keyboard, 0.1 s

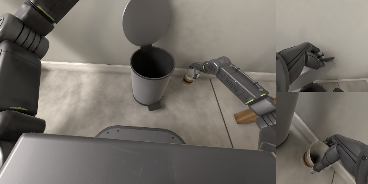R 350 539 446, 0 100 1, -12 -1 99, 75, tips 13 -10 103, 17 79 106, 4 77 106, -10 74 102, -24 90 84. L 21 150 567, 92 40 0, 7 -15 -99, 3, tips 9 -34 103, 18 -48 104, 4 -52 106, -10 -71 102, -23 -72 92. Camera 759, 0 87 50, 100 0 0

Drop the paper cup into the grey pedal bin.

R> r12 s1 x15 L> x3
